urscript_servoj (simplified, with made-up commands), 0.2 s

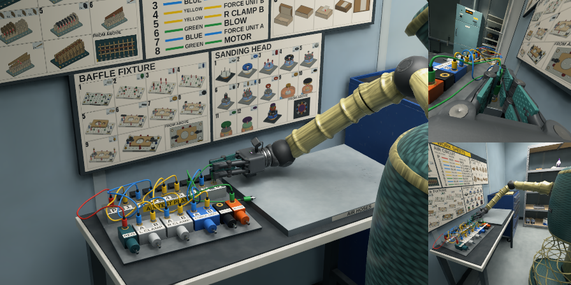R joints 100 36 39 78 54 -58 40, 901 -126 93, 24 97 -1, 97 -24 0, 12. Torso joints 534. Base. Camera -415 922 931, 72 -57 -41, -63 -78 -2
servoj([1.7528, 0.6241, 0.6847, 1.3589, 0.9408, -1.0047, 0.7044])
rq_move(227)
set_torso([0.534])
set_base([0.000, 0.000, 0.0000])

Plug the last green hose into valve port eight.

servoj([1.7433, 0.6222, 0.6811, 1.3502, 0.9372, -1.0087, 0.7053])
rq_move(255)
set_base([0.000, 0.000, 0.0003])
